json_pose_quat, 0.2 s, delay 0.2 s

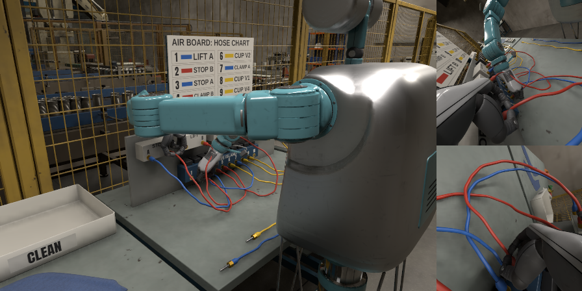R 561 0 49, 43 -17 -89, 0 98 -18, 0, tips 18 36 106, 19 52 107, 7 45 64. L 556 140 179, 2 0 -100, 1 100 0, 0, tips 18 -37 106, 20 -52 108, 7 -44 64. Base. Camera -265 741 541, 68 -67 -30, -70 -71 0
{"right": {"position": [0.561, 0.000, 0.049], "rotation": [0.218, -0.019, 0.972, -0.090], "gripper": 0.000, "thumb": [0.018, 0.036, 0.106], "index": [0.019, 0.052, 0.107], "middle": [0.007, 0.045, 0.064]}, "left": {"position": [0.556, 0.140, 0.179], "rotation": [0.010, 0.004, 1.000, 0.000], "gripper": 0.000, "thumb": [0.018, -0.037, 0.106], "index": [0.020, -0.052, 0.108], "middle": [0.007, -0.044, 0.064]}, "base": [0.000, 0.000, 0.000]}

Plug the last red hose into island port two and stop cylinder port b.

{"right": {"position": [0.553, -0.001, 0.062], "rotation": [0.215, -0.018, 0.972, -0.093], "gripper": 0.010, "thumb": [0.017, 0.029, 0.107], "index": [0.017, 0.065, 0.108], "middle": [0.007, 0.044, 0.073]}, "left": {"position": [0.548, 0.140, 0.193], "rotation": [0.008, 0.003, 1.000, 0.000], "gripper": 0.011, "thumb": [0.017, -0.029, 0.107], "index": [0.017, -0.065, 0.107], "middle": [0.007, -0.043, 0.071]}}
